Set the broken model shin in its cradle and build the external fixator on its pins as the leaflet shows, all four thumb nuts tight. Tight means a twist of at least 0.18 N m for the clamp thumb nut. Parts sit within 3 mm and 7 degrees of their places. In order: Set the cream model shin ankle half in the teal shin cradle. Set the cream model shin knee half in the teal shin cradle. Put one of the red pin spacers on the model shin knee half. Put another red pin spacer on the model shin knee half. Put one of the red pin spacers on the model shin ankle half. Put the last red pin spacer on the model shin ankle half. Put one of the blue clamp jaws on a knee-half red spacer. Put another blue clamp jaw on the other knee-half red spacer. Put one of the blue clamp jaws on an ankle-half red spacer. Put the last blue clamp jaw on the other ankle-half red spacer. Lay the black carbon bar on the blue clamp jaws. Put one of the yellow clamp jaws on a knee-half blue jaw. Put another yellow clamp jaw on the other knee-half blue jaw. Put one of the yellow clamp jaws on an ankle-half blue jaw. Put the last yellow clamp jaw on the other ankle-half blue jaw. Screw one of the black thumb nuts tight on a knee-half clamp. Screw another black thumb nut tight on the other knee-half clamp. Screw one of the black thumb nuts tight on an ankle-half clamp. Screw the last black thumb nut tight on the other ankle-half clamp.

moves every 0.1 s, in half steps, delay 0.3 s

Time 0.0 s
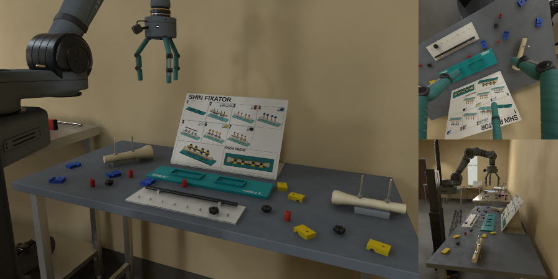C515 R461524524500600500400500507128e436445471

hold
B500500497
B500499491
B500498482
B500498472
B500497463
B500496454
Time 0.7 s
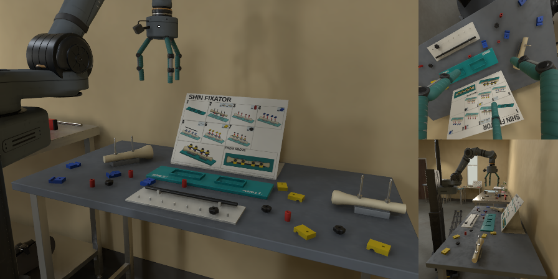C515 R465524521500600500400500510128e438445469

B500495447
B501495440
B501494434
B501494429
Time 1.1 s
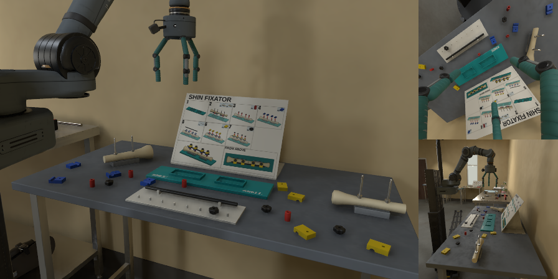C515 R483524510500600500403500523128e449445462

B502493425
B502493422
B503493421
B504493419
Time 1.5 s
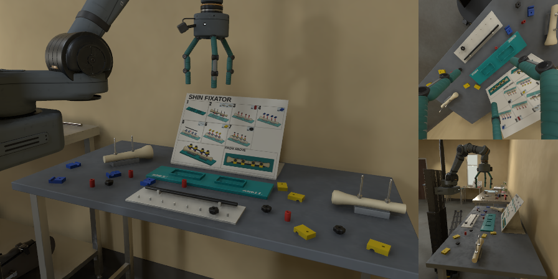C515 R508524487500600500410500543128e465445447

B504493419
B504494421
B504494424
B504494426
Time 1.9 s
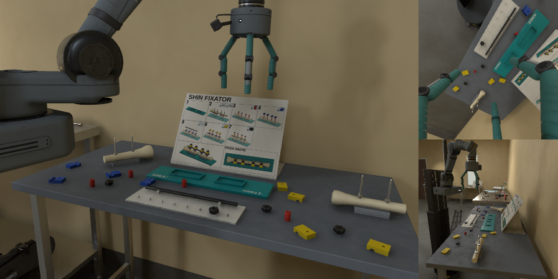C515 R533524452500600500425500566128e479445428

B504495431
B504497437
B504497443
B503497450
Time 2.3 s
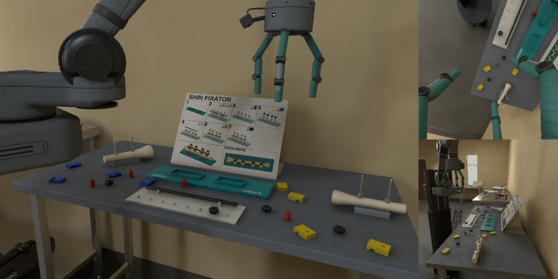C515 R544524424500600500439500579128e487445408

B503498458
B502498467
B502499476
B501500485
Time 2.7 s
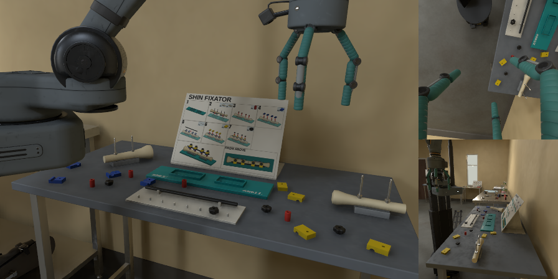C515 R548524401500600500452500588128e490445395

hold
hold
hold
hold
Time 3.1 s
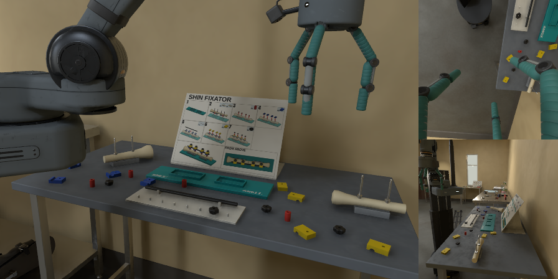C515 R549524394500600500457500590128e490445390

hold
hold
hold
R500510500e500510500
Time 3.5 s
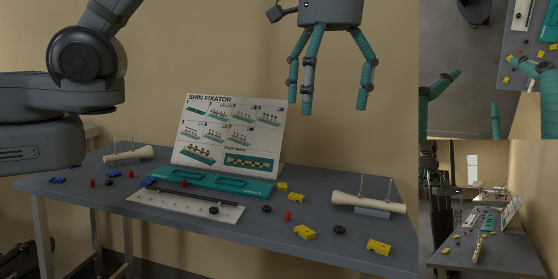C515 R549524394500600500457500590128e490445390

R500526500e500524500
R500540500e500536500
R500550500e500542500
R500550500e500544500
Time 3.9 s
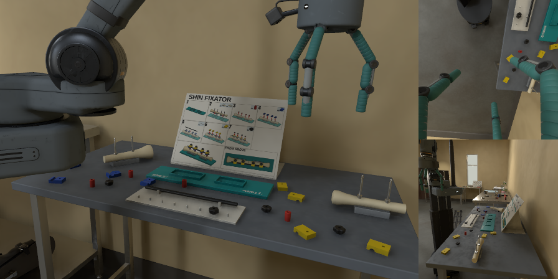C515 R549527394500600500457500590128e490447390

R500544500e500542500
R500540500e500540500
R500538500e500540500
R500532500e498540499
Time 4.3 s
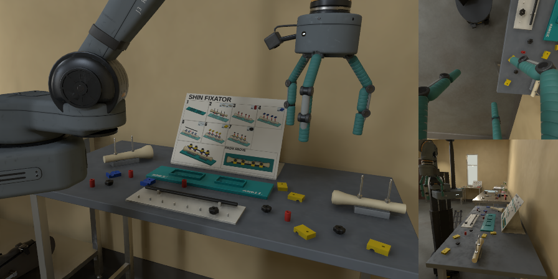C515 R549537394500600500457500590128e491457390

R500520500e498532499
hold
hold
hold
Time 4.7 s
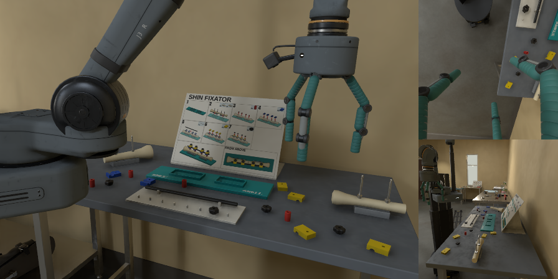C515 R549544394500600500457500590128e490465390

hold
hold
R514504515501502498460
R530510536501504496460
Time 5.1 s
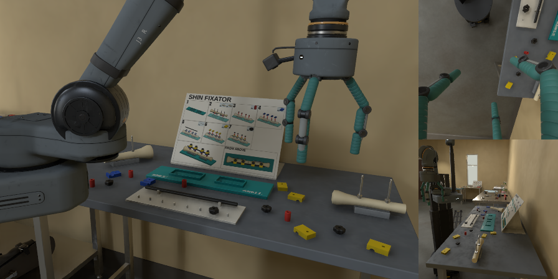C515 R549544394500600500457500590128e490465390

R549516560503510491460
R563520575506518483460
R567520581508522477460
R568520579509526474460
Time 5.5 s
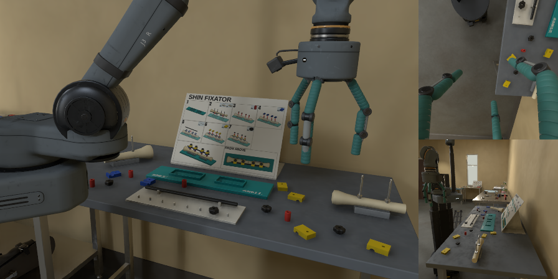C515 R555546401503600501460500592114e494467394

R568520579512526472460
R567522581516526474460
R568522579516526474460
R570522578518526474463
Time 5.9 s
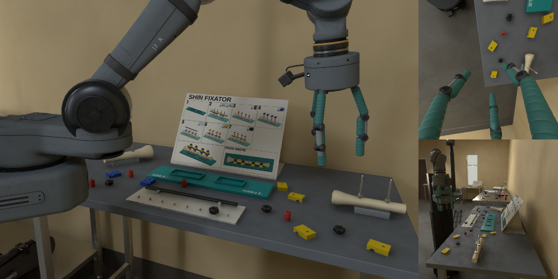C515 R570551418521598505478499598078e497470402

R569524580518524472500
R570526578520524473500
R568528579521524476500
R568530577521524476500
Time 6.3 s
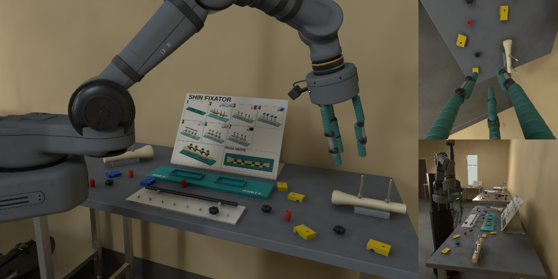C515 R586557437542590512498488599037e501473411

R568534577521520476500
R564536571518516479500
R546538555514512486500
R530538536
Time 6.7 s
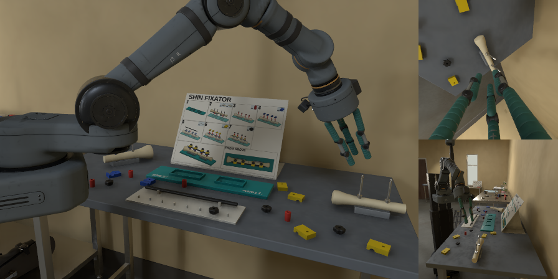C515 R599563452556581516510474596032e507481421

R514528514
R506518502
hold
hold
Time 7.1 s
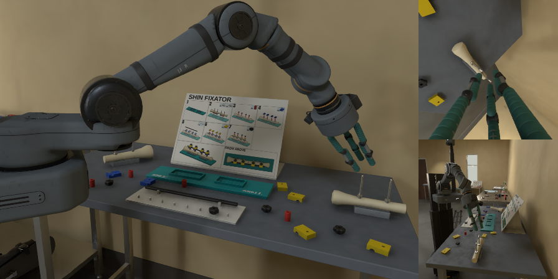C515 R606572461561577517514468594032e511489428

R500500500
hold
R500502500
R501514503
R503528503501500498500
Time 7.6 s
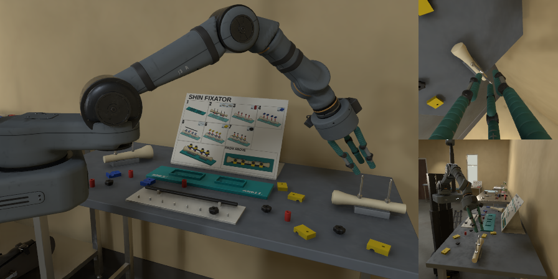C515 R606572460562577517513468594032e512490428

R503544503
R501552503
R500546500
R500534500e509522499
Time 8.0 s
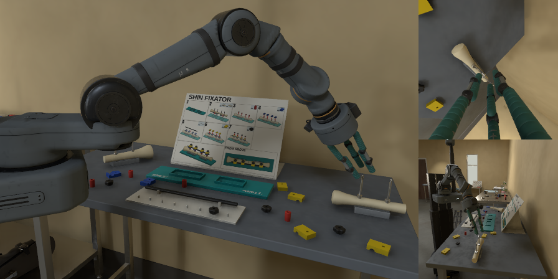C515 R607578461562576518513468594032e513492429

R501520498e505514498
R501512496
R499506502
hold
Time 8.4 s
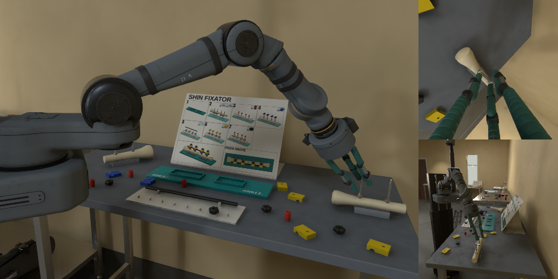C515 R607586461562576518513468594032e515497430

hold
R501500498500500500468
hold
hold
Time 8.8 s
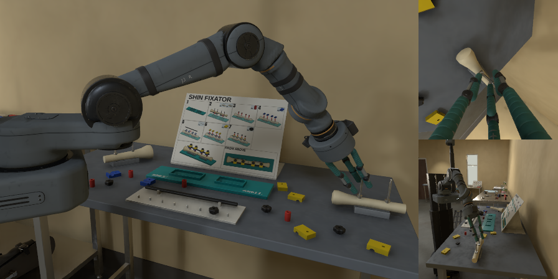C515 R607587461562576518513468594032e515497430

hold
hold
hold
hold
hold
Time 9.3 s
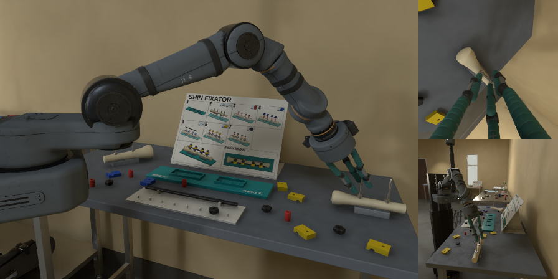C515 R607587461562576518513468594024e515497430

hold
hold
hold
hold
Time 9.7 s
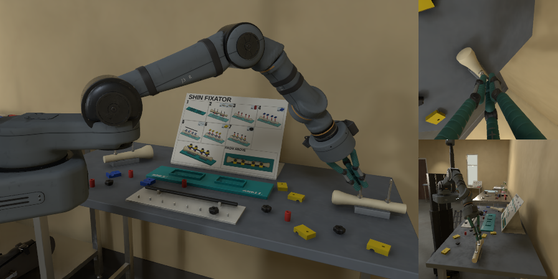C515 R607587461562576518513468594008e515497430

R498484499
R492470499500502500500
R471460498500504500500
R446464498500506500500
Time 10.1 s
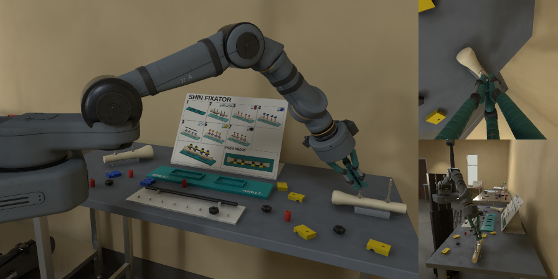C515 R607586461562577517513468594008e515497430

R441474500500506500500
R444488503497506501500
R449494499497508501500
R450494497498508499500
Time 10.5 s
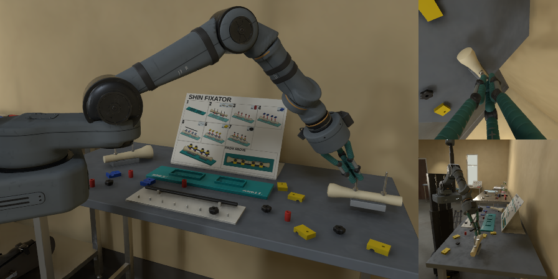C515 R599579460563576517516467593008e508485434

R442496496498508499500
R432498495498510499500
R427500496498510499500
R425508497500510500500
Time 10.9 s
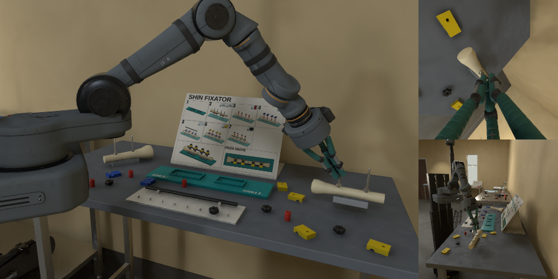C515 R588578460563576514520467592008e496482442

R427520496499510502500
R447532494497508501500
R473534497
R492528499
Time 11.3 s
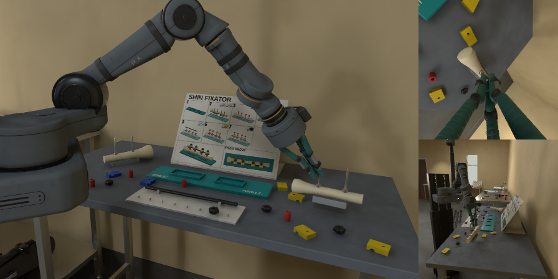C515 R570580460564577509527467590008e479485447

R498516499
R498508499
hold
hold
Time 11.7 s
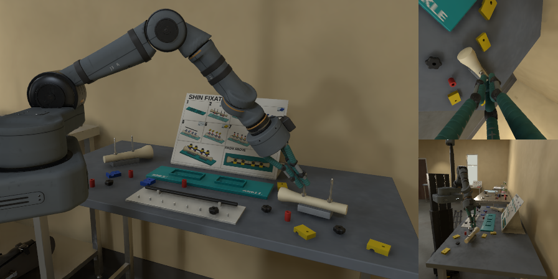C515 R567586459564577507529468590008e475491448

hold
R500502500500500500524
hold
hold
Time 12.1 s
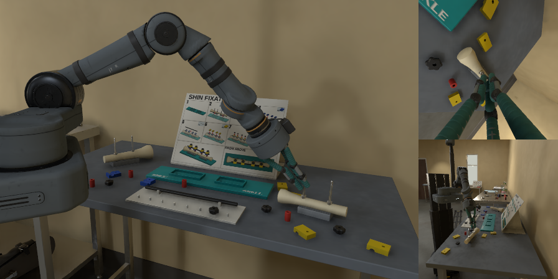C515 R567587459564577507529468590008e475491448

hold
hold
hold
R500490500
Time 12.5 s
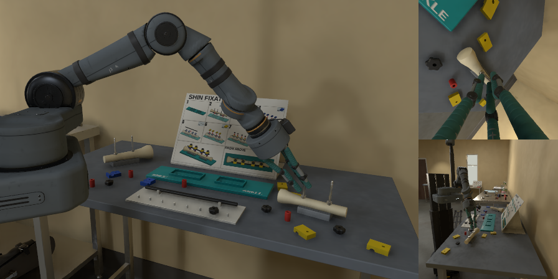C515 R567587459564577507529468590027e475492448

R499472502
R499450502
R500428500
R502428501501500503500
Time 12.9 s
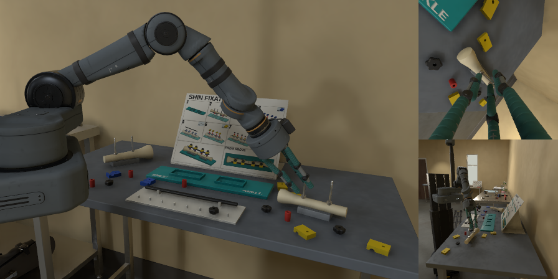C515 R566585460564577507529468590032e475489448

R503450499501502509500
R506470496502502513500
R509480493501502515500
R510490489500504517500
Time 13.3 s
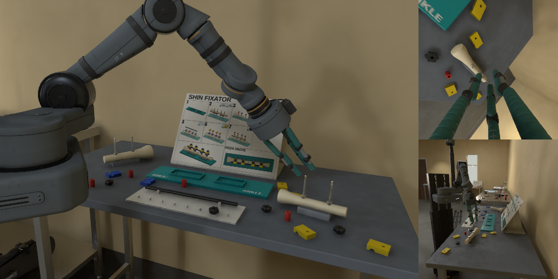C515 R566571460563577507529468590032e476475447

R508498488501504522500
R510502491503502522500
R509502493503502522500
R508500494503502522500
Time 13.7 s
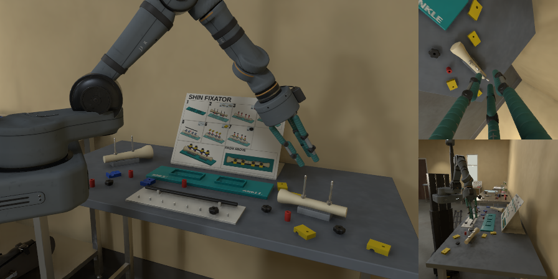C515 R568567458554584504536472589032e485468440

R512500496502502524534
R518506491500506530500
R522512486500508536500
R519516488500506536500
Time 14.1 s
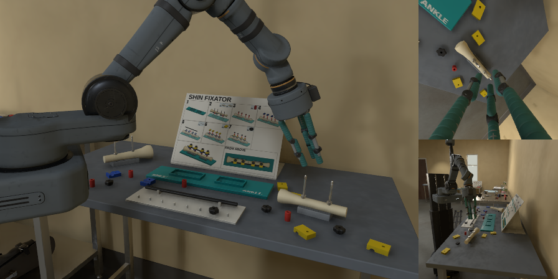C515 R570567457540592504542478588032e494472435

R513518492500506530500
R506520494500506523500
R501520496499504515500
R501516498
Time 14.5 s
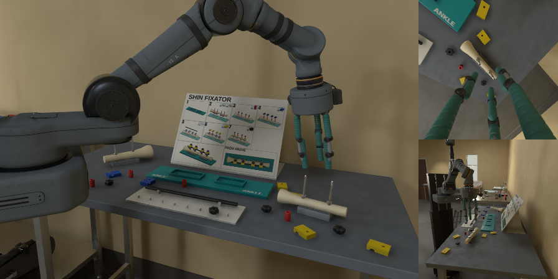C515 R574569454515599502550490586061e509488434

hold
R501500498500500500500
hold
hold
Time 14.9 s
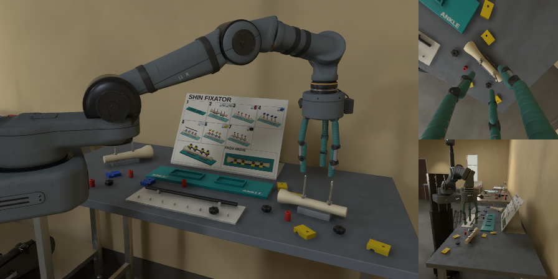C515 R575573454506600502553495585066e514496434

R500518500500502500500
R498536499
R501554498500502500500
R502562501
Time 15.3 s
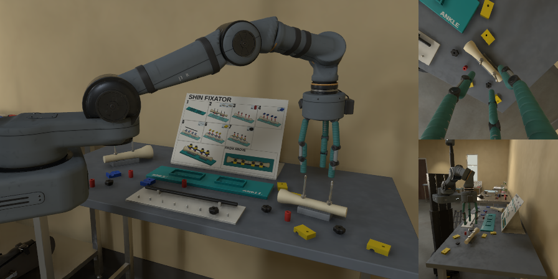C515 R575573454506600502553495585066e514496434

R502568501
R499564502
R500556500
R502542501
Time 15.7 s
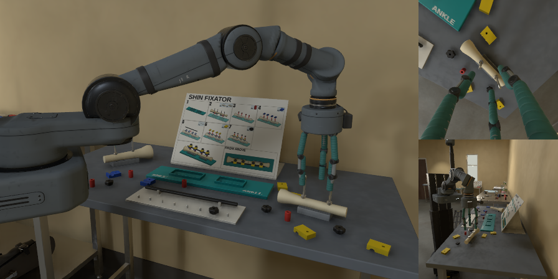C515 R575585453505600502554496584066e516500435

R500528500
R500514500
R500506500
hold
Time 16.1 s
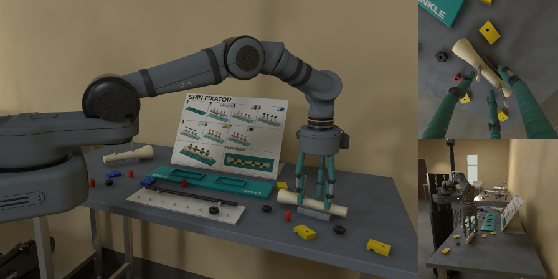C515 R575597454505600502554496584066e517504436

hold
R500498500500500500465
hold
hold
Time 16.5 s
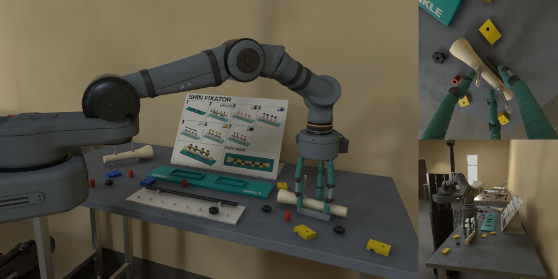C515 R575598454506600502554495584066e517505436

hold
hold
hold
hold
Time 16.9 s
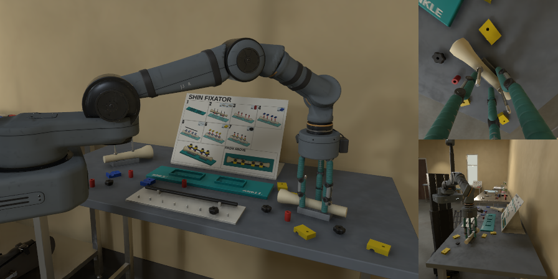C515 R575598454506600502554495584040e517505436

hold
hold
R500500500500500500490
hold
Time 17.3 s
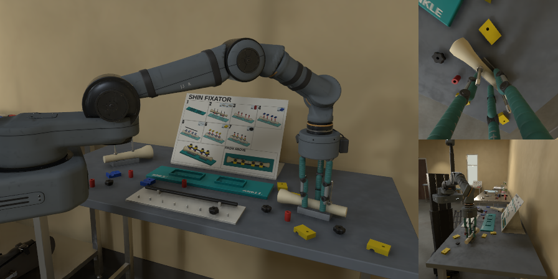C515 R575598454506600502554495584039e517505436

hold
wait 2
R499484502
R496468505500496500500
R481464517498482499500
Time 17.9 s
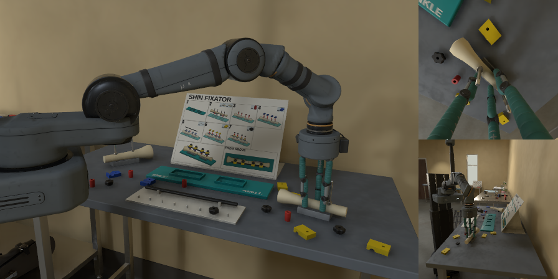C515 R575598454506600502554495584038e517505436

R466470530496466501500
R459478538495446502500
R459486538492430504500
R459492537492420504500
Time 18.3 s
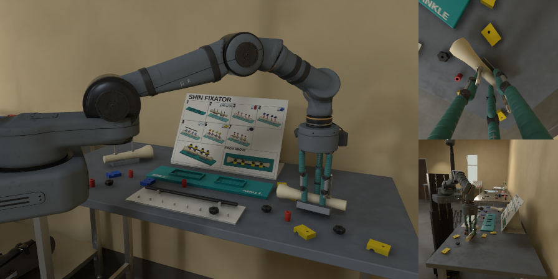C515 R572592456506600502546496589038e514498438

R458492536494418504500
R458492534494418506500
R458494536494418506500
R459496537494418506500
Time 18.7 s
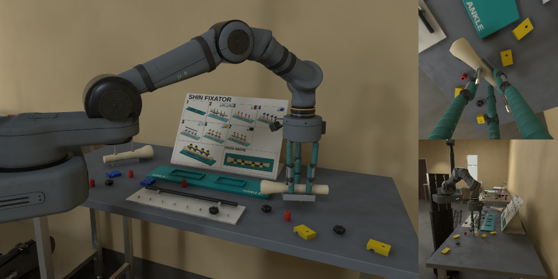C515 R563590464504600499493502600038e509494443

R459496537495416507500
R459496537495418509500
R458498534495418509500
R458500536497418509500
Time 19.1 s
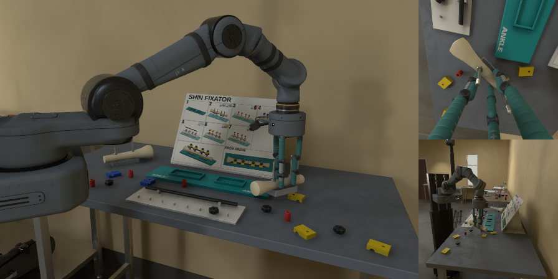C515 R554589472502600496435505576038e505492448

R458498536497418509500
R458498536497418509500
R459498537496418511500
R459498537496416511500
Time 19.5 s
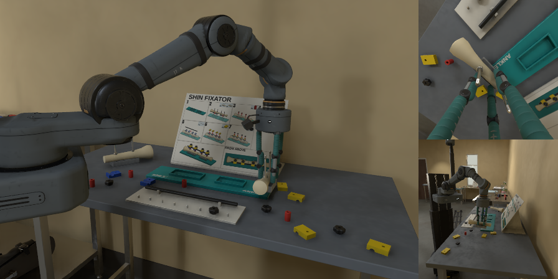C515 R545588480499600493403501523038e502492454

R461500537498418512500
R459498537500418513500
R459498537500420513500
R459498538500426513500
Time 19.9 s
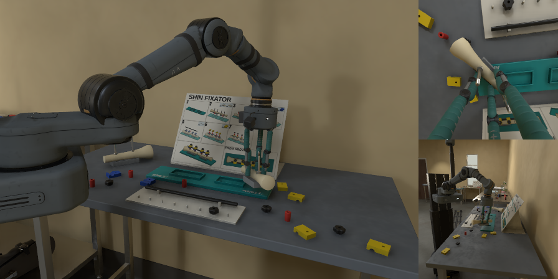C515 R536588488497599489408493461038e498493460

R459500537499436510500
R460502535500454506500
R464502530501474504500
R479506518499488502500
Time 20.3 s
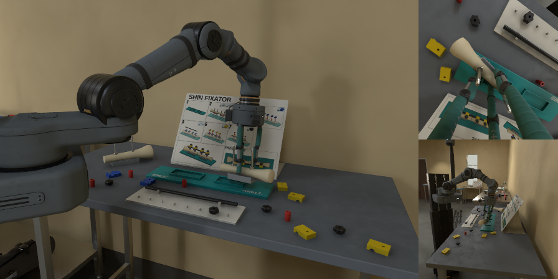C515 R528588497495599487446486417038e493495467

R494510506
R500508500
hold
hold
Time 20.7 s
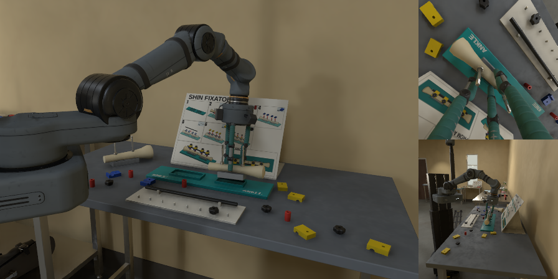C515 R522590502495599485462484409038e491496470

R500498500
R500500500
R502504501
R501506503
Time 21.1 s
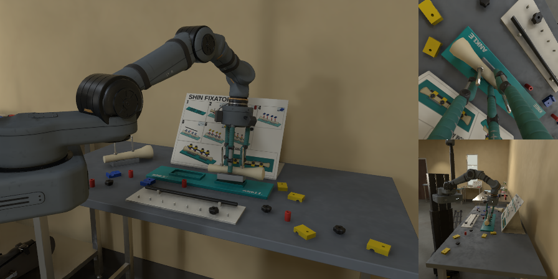C515 R522591502495599486462485409038e491496470

R501506504
R499504504
R498502506
R495500509
